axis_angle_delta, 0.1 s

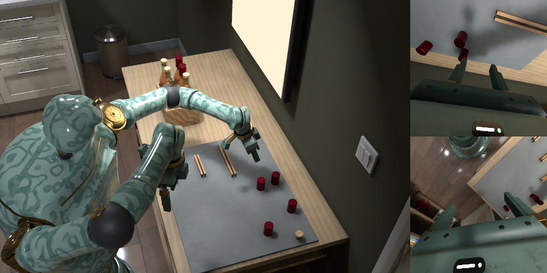R 346 45 1180, 0 0 -100, 0 100 0, 110. L 527 450 967, 29 17 -94, -50 86 0, 52. Base. Camera 632 -703 2161, -18 70 -69, 97 23 -1

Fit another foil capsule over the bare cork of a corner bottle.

right position: 0.0 0.0 0.0
left position: 2.8 -3.2 -2.6; rotation: 0.26 -0.90 -0.35 0.3
base: 0.0 0.0 0.0
